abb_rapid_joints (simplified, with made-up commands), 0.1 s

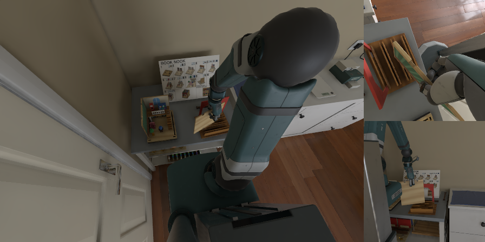R joints 9 11 137 32 142, 414 -48 1010, 53 29 -80, -70 -38 -60, 0, tips 20 62 114, 23 75 99, 4 77 105. Torso joints 718. Base. Head -10 61. Camera 5 162 1652, 48 -8 -87, -17 -99 0
MoveAbsJ [9.2,11.5,136.8,31.9,142.2], v10, fine, tool0;
g_MoveTo 0.0;
Set_thumb [20.3,61.6,114.1];
Set_index [22.8,75.5,98.8];
Set_middle [4.4,77.5,105.2];
Set_torso [718.0];
Set_base [0.0,0.0,0.0];
Set_head [-9.6,60.6];

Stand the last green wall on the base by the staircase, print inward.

MoveAbsJ [5.3,9.2,140.2,31.2,136.6], v300, fine, tool0;
Set_thumb [21.6,71.5,106.9];
Set_index [22.6,73.4,99.1];
Set_middle [4.5,76.0,105.1];
Set_head [-9.4,60.6];
